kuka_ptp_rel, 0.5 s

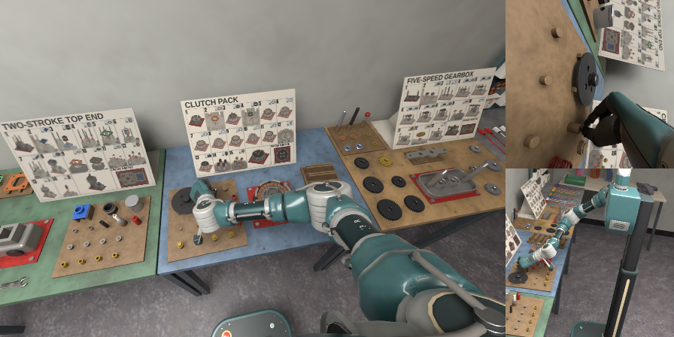R joints 49 14 -96 81 -10 -62 36, 563 56 827, 55 -45 -70, 63 77 0, 0, tips 15 38 125, 16 54 126, 6 45 65, -10 42 58, -22 41 52. Torso joints 815. Base. Head -11 53. Camera 127 -16 1528, 59 -11 -80, -19 -98 0

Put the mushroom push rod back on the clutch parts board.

PTP_REL {A1 -0.54, A2 -0.49, A3 -0.09, A4 -0.69, A5 -0.60, A6 0.10, A7 0.36}
